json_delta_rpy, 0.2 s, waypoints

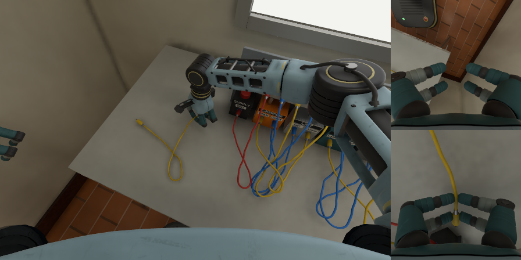R 506 -14 38, -1 1 -100, 82 57 0, 1, tips 19 -8 108, 19 10 107, -19 12 107, -19 -12 107. L 304 453 191, 0 0 -100, 0 100 0, 28, tips 19 22 109, 19 -22 109, -19 -22 109, -19 22 109. Base. Head 0 60. Camera 120 2 613, 50 0 -86, 0 -100 0

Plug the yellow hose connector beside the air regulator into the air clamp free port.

{"right": {"position": {"x": 0.1, "y": -0.2, "z": 2.2}, "rotation": {"roll": -0.1, "pitch": 0.2, "yaw": 0.0}, "grip": 0.00, "thumb": {"thumb_x": 0.0, "thumb_y": 8.3, "thumb_z": -6.3}, "index": {"index_x": 0.0, "index_y": -14.1, "index_z": -10.2}, "middle": {"middle_x": 0.0, "middle_y": -12.9, "middle_z": -9.6}, "ring": {"ring_x": 0.0, "ring_y": 12.6, "ring_z": -9.3}}, "left": {"position": {"x": -0.1, "y": -0.1, "z": -0.1}, "grip": 0.26, "thumb": {"thumb_x": 0.0, "thumb_y": 0.1, "thumb_z": -0.1}, "index": {"index_x": 0.0, "index_y": 0.5, "index_z": 0.1}, "middle": {"middle_x": 0.0, "middle_y": 0.0, "middle_z": 0.2}, "ring": {"ring_x": 0.0, "ring_y": 0.0, "ring_z": -0.4}}, "base": {"forward": -0.1, "left": -0.1, "turn_left": 0.0}}
